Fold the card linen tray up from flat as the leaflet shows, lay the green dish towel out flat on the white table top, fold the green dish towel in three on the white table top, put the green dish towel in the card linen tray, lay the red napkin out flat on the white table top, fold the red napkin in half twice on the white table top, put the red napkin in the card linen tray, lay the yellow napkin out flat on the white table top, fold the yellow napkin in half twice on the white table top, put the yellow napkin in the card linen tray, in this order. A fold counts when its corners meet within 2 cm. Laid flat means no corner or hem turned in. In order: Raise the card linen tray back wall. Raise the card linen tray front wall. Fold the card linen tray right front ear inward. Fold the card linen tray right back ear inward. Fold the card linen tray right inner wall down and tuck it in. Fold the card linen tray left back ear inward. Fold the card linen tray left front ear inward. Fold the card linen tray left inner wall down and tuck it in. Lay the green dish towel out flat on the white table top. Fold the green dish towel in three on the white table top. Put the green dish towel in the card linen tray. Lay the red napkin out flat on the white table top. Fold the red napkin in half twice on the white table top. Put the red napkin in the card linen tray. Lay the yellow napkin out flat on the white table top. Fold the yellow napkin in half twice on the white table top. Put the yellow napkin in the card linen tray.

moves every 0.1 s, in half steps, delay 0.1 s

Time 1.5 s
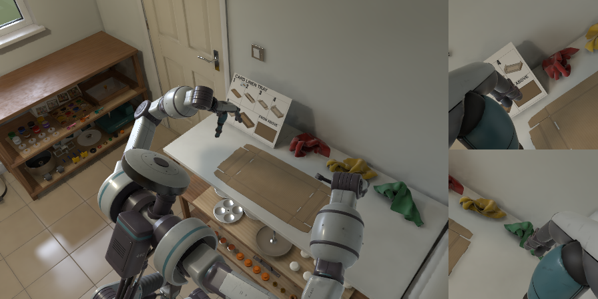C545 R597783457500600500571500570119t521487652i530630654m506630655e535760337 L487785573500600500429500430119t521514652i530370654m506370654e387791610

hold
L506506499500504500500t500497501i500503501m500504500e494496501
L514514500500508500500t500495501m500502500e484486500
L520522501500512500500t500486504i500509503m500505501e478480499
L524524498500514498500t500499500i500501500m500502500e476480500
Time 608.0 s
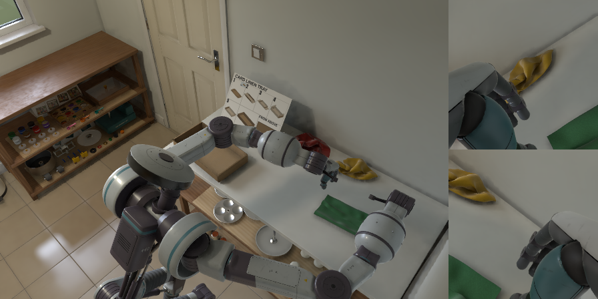C545 R658841481502600502561497579038t521529653i530588655m506588655e566795377 L600841527502600502434503425039t521472653i530412655m505413654e479784562

R456528476518496487500t500498501 L483526456516496487500e507534493
R450534477522496487500t500496500i499504500m500504500 L481532452520496485500t500504500i499497500m500496500e510550488
R448536476522494487500t500499500i499501500m500501500 L481534452520496485500t500502500i499499500m500498500e514552484
R448534476522494487500t500496500i500504500m500504500 L483534452520496485500t500504500i500496500m500496500e517542477
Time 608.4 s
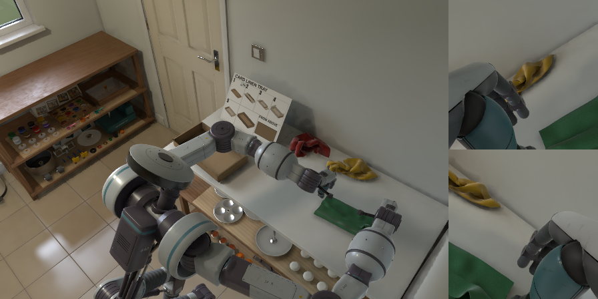C545 R649847477511598515557481580045t521525653i530591655m505591655e558797361 L597846519513598515437519425045t521475653i530409655m505409655e480790561

R450530477520496487500t500499500i500501500m500501500 L485532454520494485500t500501500i500499500m500499500e516542473
R454526479519496489500t500496500i500504500m500504500 L486528460518496487500t500504500i500496500m500496500e514550474
R463524481515496492500 L489524465513496490500e511554478
R478514489509498495500 L493516481507498495500e508536485
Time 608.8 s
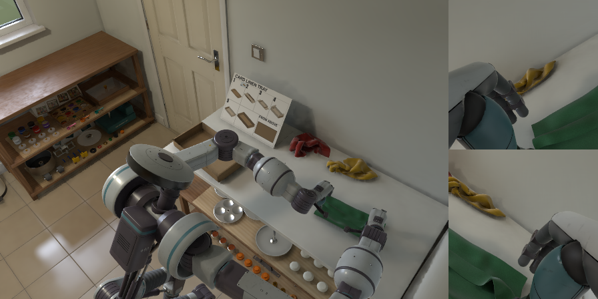C545 R639853473520594528553465578051t521523653i530594655m505594655e549798347 L594852511522594527442535426051t521478653i530406655m505406655e483800557

R491506497
hold
L500502500500500500500
R500500502 L500500500
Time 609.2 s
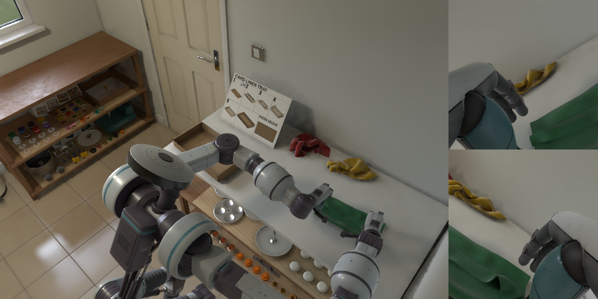C545 R637854472521593531551462577054t521521653i530595655m505596655e547798344 L593853509523593529443537427054t521479653i530405655m505404655e484804555

R495502509498500502500 L493498505
R491504520496500503500 L484494513
R488506528493500505500 L476492516
R486508530493500505500 L476492518
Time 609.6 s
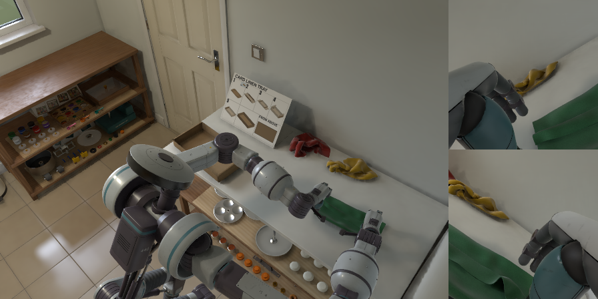C545 R636855475520593530552464578054t521521653i530595655m505596655e548798345 L591852511523593530443538427054t521479653i530405655m505404655e483804557

R489512532493500505500 L478494515
R493516531491500505500 L482494515
R501518530491500505500 L489496508
R505520530492500503500
